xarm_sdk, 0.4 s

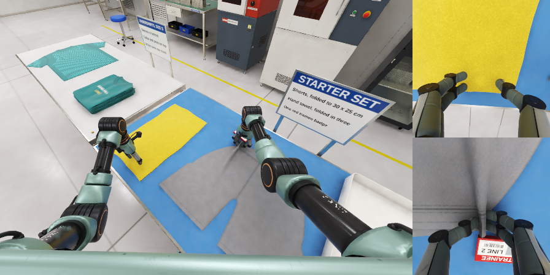R 638 -181 15, 2 2 -100, 64 77 3, 8, tips 0 -11 141, 12 14 144, -12 13 144. L 516 358 53, 0 0 -100, -62 -79 0, 50, tips 0 34 146, 12 -33 147, -12 -33 147. Base. Head 1 51. Camera 129 3 714, 62 1 -78, 2 -100 0
right.set_servo_cartesian([637.6, -180.9, 15.0, 178.4, 0.0, 140.4])
right.set_gripper_position(52)
right.move_thumb(0.0, -11.5, 141.2)
right.move_index(11.5, 13.6, 143.7)
right.move_middle(-11.5, 13.2, 143.5)
left.set_servo_cartesian([516.0, 357.8, 52.9, 180.0, -0.1, -38.1])
left.set_gripper_position(334)
left.move_thumb(0.0, 34.1, 145.7)
left.move_index(11.5, -32.6, 146.6)
left.move_middle(-11.5, -32.6, 146.6)
base.move(0.0, 0.0, 0.0)
head.move(1.1, 51.4)

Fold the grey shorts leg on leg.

right.set_servo_cartesian([633.8, -184.7, 11.4, 178.6, -0.1, 140.4])
right.set_gripper_position(138)
right.move_thumb(0.0, -17.7, 144.7)
right.move_index(11.5, 17.4, 146.2)
right.move_middle(-11.5, 17.2, 146.2)
left.set_servo_cartesian([516.6, 357.6, 52.4, 180.0, 0.0, -38.1])
left.set_gripper_position(338)
left.move_thumb(0.0, 34.4, 145.7)
left.move_index(11.5, -32.8, 146.5)
left.move_middle(-11.5, -32.8, 146.5)
base.move(0.0, 0.1, 0.0)
